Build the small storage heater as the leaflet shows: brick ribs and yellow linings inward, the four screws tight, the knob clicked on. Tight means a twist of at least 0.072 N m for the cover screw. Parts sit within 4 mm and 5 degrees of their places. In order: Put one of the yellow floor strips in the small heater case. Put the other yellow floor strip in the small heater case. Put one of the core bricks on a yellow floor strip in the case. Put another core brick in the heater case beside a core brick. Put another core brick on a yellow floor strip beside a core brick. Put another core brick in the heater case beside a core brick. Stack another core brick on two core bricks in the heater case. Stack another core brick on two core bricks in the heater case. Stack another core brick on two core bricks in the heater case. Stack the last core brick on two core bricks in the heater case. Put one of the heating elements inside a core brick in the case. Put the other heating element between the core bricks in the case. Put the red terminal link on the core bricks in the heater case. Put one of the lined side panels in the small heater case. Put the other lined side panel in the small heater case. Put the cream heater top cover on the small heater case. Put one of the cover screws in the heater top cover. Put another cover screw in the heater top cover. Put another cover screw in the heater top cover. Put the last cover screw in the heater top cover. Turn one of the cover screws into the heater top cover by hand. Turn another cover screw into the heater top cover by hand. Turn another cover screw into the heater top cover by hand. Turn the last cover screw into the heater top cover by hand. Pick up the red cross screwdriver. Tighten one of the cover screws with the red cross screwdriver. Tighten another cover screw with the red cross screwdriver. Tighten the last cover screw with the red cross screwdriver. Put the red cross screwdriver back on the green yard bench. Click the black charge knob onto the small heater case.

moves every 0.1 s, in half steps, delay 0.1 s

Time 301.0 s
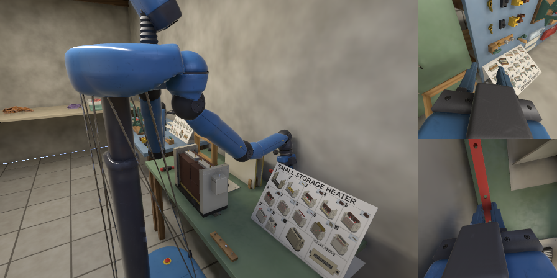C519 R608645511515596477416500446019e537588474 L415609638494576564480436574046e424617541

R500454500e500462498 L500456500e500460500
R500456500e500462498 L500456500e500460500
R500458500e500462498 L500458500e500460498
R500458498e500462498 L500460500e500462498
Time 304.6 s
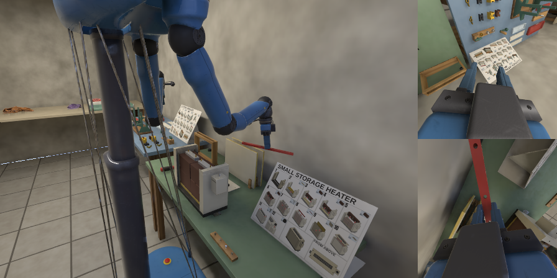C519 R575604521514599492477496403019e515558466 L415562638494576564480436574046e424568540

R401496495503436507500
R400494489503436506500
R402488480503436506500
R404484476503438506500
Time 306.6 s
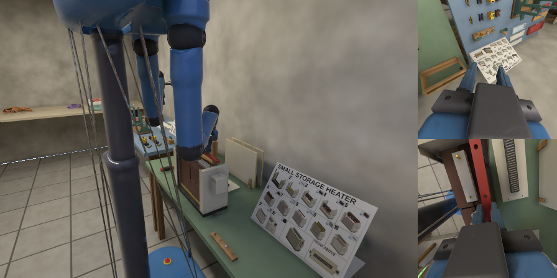C519 R494611521486596523585500552019e484570432 L415562638494576564480436574046e424568540

R500496500500500500500
hold
hold
hold
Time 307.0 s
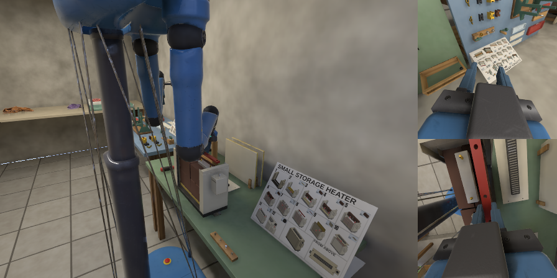C519 R494611522485596523585500553019e484570432 L415562638494576564480436574046e424568540

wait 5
R490492492
R479492484
R468492480500498502500
R465492478
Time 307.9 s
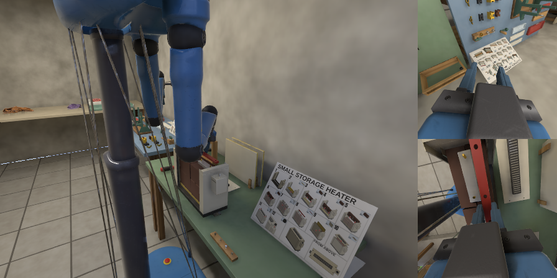C519 R492611520486596523585500553019e484570430 L415562638494576564480436574046e424568540

R474498483
R488506490502500500500
R495510497
R498510500
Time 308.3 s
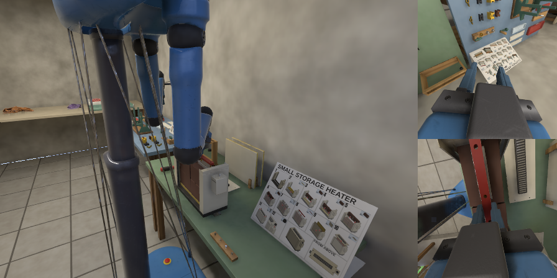C519 R486612516485596524584500554019e483570425 L415561638494576564480436574046e424568540

R500504500
hold
hold
R500498500
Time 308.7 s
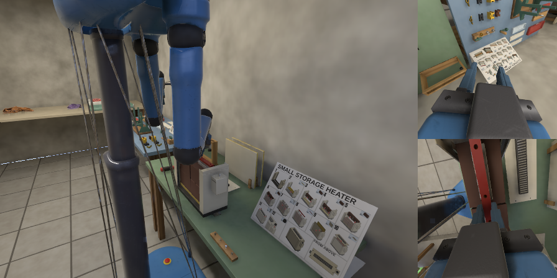C519 R486614516485596524584500554019e483570424 L415562638494576564480436574046e424568540

R500502500
R500506500
R500504500
R500500500
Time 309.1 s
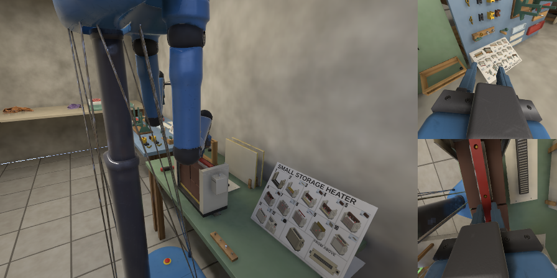C519 R486616516485596524584500554019e483570424 L415562638494576564480436574046e424568540

hold
hold
R500496500500500500517
hold
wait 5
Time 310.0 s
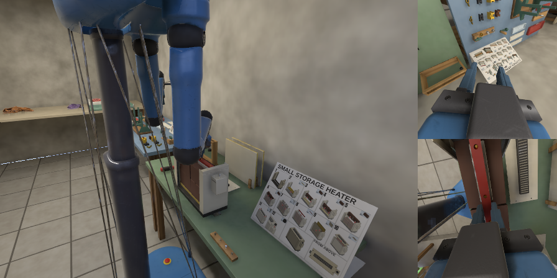C519 R486616516485596524584500554019e483570424 L415562638494576564480436574046e424568540

hold
R500492500
R500476500
R508462500500500498500
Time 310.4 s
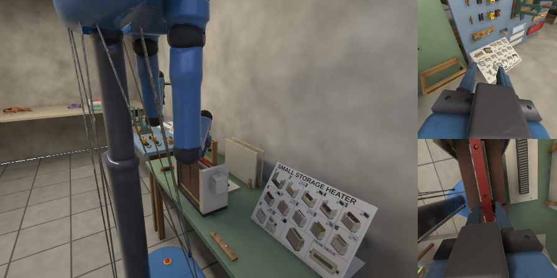C519 R486615516485596524584500554036e483570424 L415562638494576564480436574046e424568540

R544470508494500491500
R583490517489500484500
R603504517486502480500
R610512511484502479500
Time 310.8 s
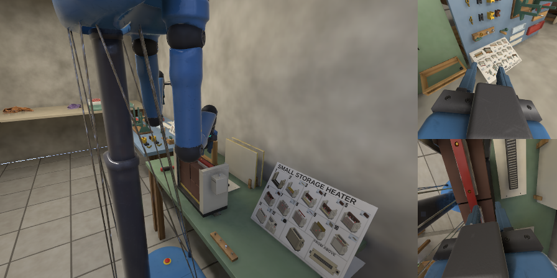C519 R498611518493598518584496554036e484570430 L415561638494576564480436574046e424568540

R613510503482500479500
R611506495480500481500
R612502489478500482500
R613498482479500484500
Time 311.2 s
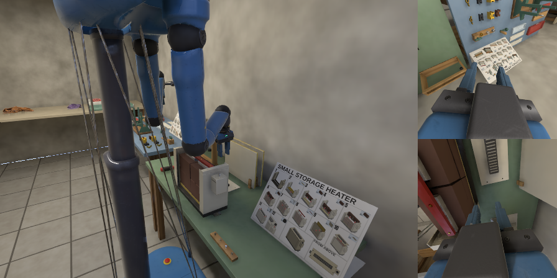C519 R523614519507600504583492554036e488570442 L415562638494576564480436574046e424568540

R609494475477502486500
R608490467475502486500
R607484461473502489500
R603482456474502493500
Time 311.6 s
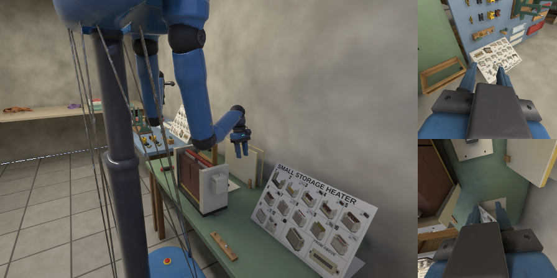C519 R547613512516598486583494555036e496567451 L415562638494576564480436574046e424568540

R598478450475502495500
R595474445473502497500
R592470439471502499500
R587470434472502501504
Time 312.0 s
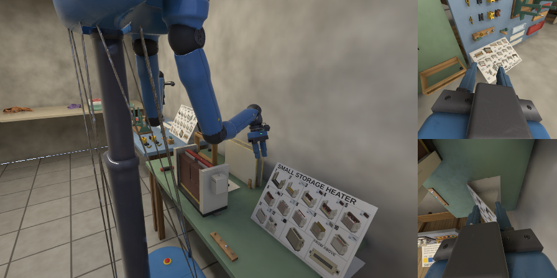C519 R568609501518593467584503554036e506563458 L415562638494576564480436574046e424568540

R584474429472502503500
R581478425473500505500
R581486423471498508500
R579492422471496508500
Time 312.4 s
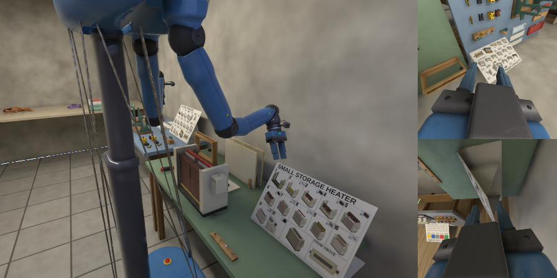C519 R587605485514585449584518551040e518558462 L415562638494576564480436574046e424568540

R574498419471494510500
R569504415472492512503
R564506410472490515500
R554506412475488517500
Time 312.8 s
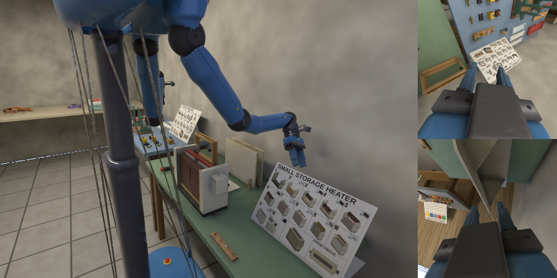C519 R603606467509573432579536549043e530551463 L415562638494576564480436574046e424568540

R540502431483490516500
R523500453488492511500
R510496476
R501496494498498500504
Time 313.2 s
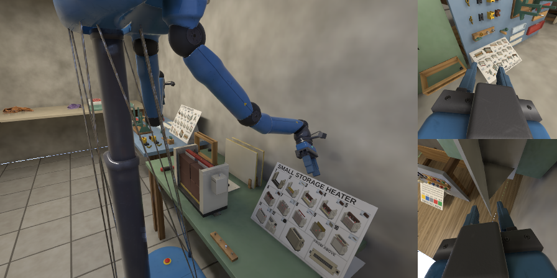C519 R610607453506565424572550548043e539545462 L415561638494576564480436574046e424568540

hold
hold
hold
R500496500500500500497
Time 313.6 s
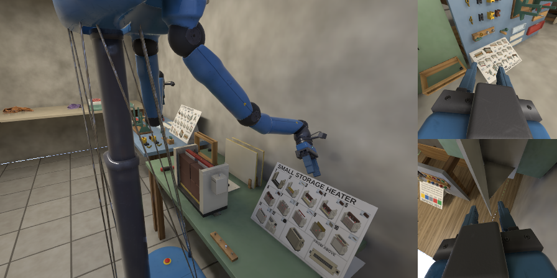C519 R610607453507564424572550549047e539545461 L415562638494576564480436574046e424568540

hold
R500496500
hold
hold
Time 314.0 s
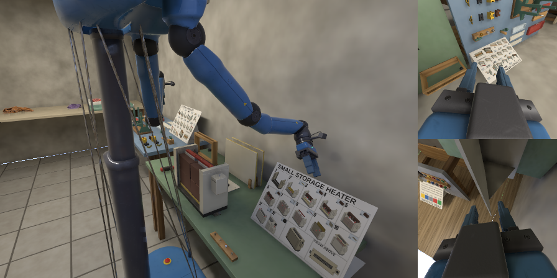C519 R610607453507564424572550549044e539545461 L415561638494576564480436574046e424568540

hold
hold
R502506487500500500494
R501516475500500500486
R502522467500502500500
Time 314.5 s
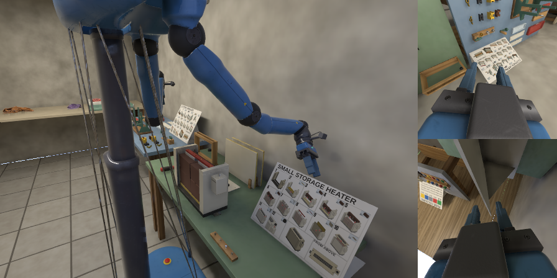C519 R611608452507564424572550549038e540545461 L415562638494576564480436574046e424568540

R503524463500502500494
R504522467
R503518473
R501508485
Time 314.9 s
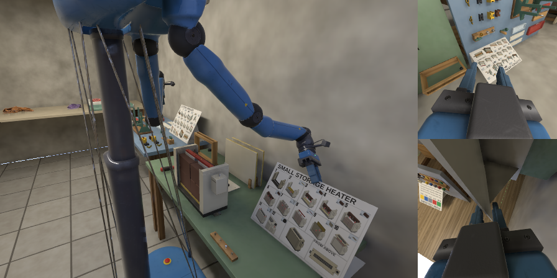C519 R611614445506564424572550548024e541545458 L415561638494576564480436574046e424568540

hold
hold
R500496500502500500476
hold
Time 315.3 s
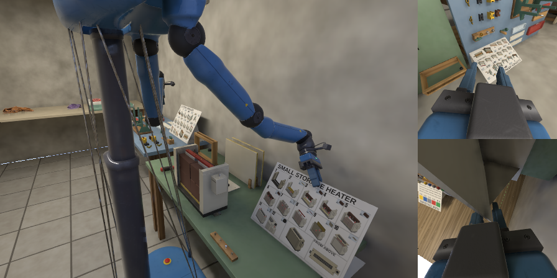C519 R611615443506564424572550548024e541545457 L415562638494576564480436574046e424568540

hold
hold
hold
hold
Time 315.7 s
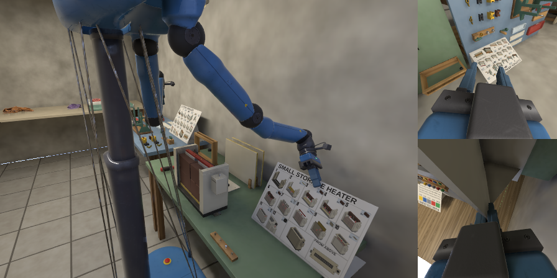C519 R611615443506565424572550548007e541545457 L415561638494576564480436574046e424568540

hold
hold
R495488505
R488482512
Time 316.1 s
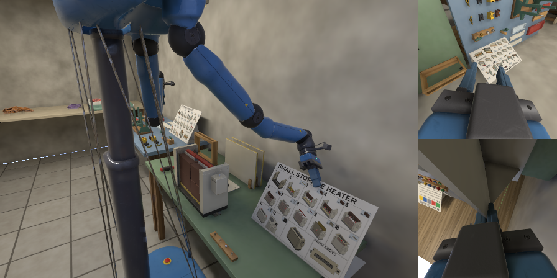C519 R611615443506565424572550548007e541545457 L415562638494576564480436574046e424568540

R475484527
R461488542
R454490548
R455492550
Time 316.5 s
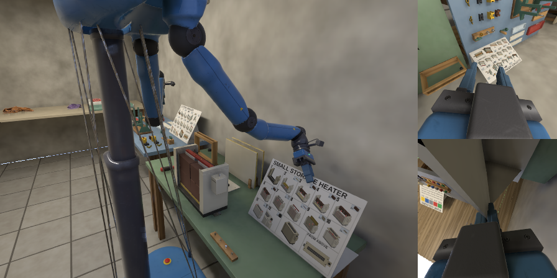C519 R605614450506565424572549549007e535550458 L415561638494576564480436574046e424568540

R456494547
R456494547
R456494547
R458494545
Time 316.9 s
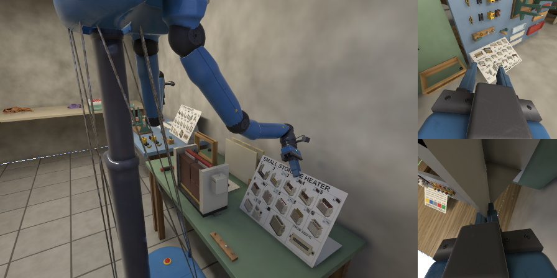C519 R595613461506565424572549549007e529552461 L415561638494576564480436574046e424568540

R458496545
R461496542
R476502525
R491506508
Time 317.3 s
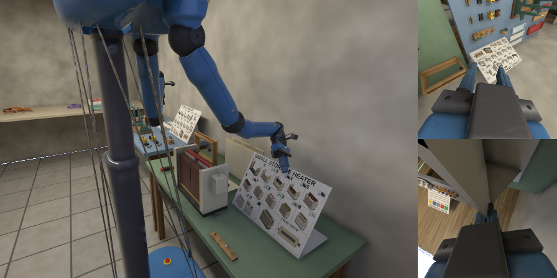C519 R587614471506565424572549549007e524553465 L415562638494576564480436574046e424568540

R498504500
hold
hold
hold
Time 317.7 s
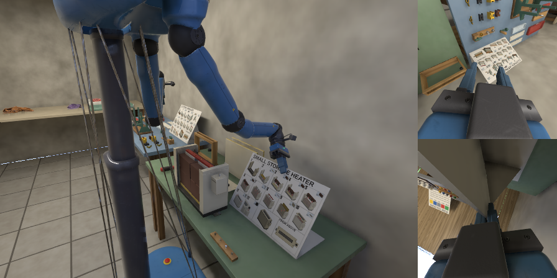C519 R586615471506564424572550548007e525553466 L415562638494576564480436574046e424568540

R500498498500500500523
hold
hold
hold
hold
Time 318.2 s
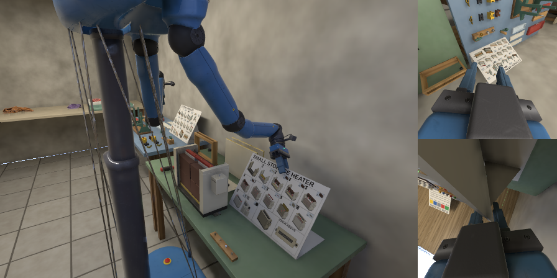C519 R586616471506564424572550548030e525553466 L415562638494576564480436574046e424568540

R500494500
R500492502500500500505
R499482515
R498470531500500500508
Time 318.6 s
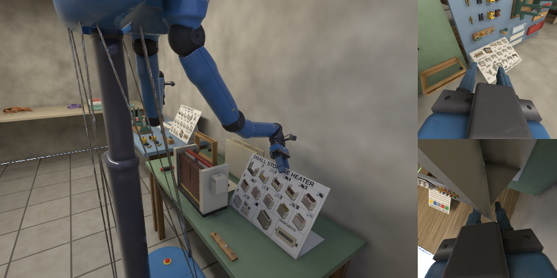C519 R586615471506564424572550548035e525553466 L415562638494576564480436574046e424568540

R495460546502500500500
R493458558506502499500
R485470578525506501500
R476482598543506502500
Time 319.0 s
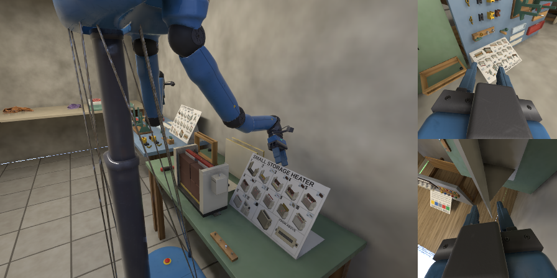C519 R585608483506568427573547550043e526550471 L415561638494576564480436574046e424568540

R468482608552506504500
R462480609554506506504
R460478610553504508500
R456480610551502511500
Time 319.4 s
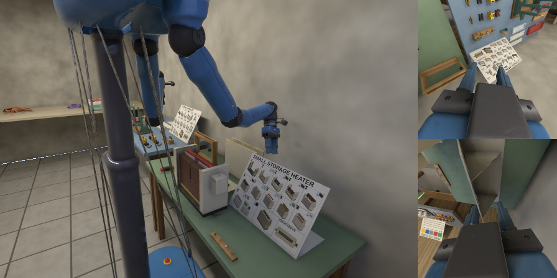C519 R578605507501591458574528561043e523550473 L415562638494576564480436574046e424568540

R452488611551502513500
R448498612550502515500
R446506610550504517496
R445514606548506517500
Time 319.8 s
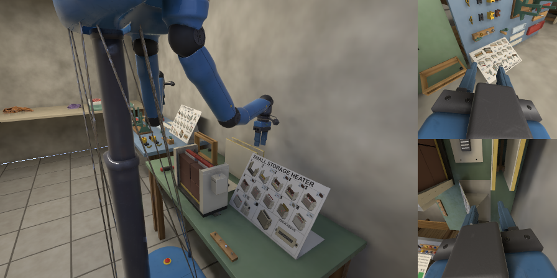C519 R567603531491599494573511567047e521550474 L415562638494576564480436574046e424568540

R442522603545508520500
R440524599543512522500
R439518597543518524500
R442512591540522527500
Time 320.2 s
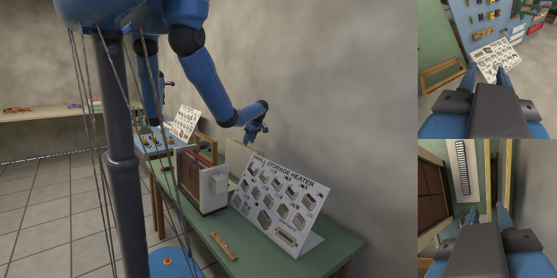C519 R555609554478594527577500563043e519551475 L415561638494576564480436574046e424568540

R458506567531518523500
R475500541521514514500
R487498519512508508500
hold
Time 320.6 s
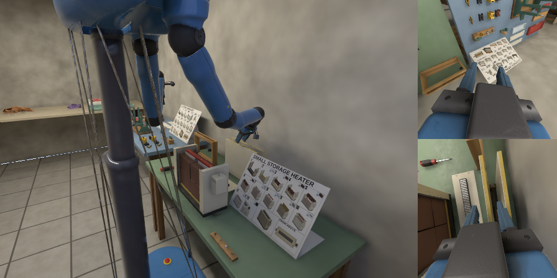C519 R547611567470583548584500553043e517551476 L415562638494576564480436574046e424568540

hold
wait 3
R500494500
hold
hold
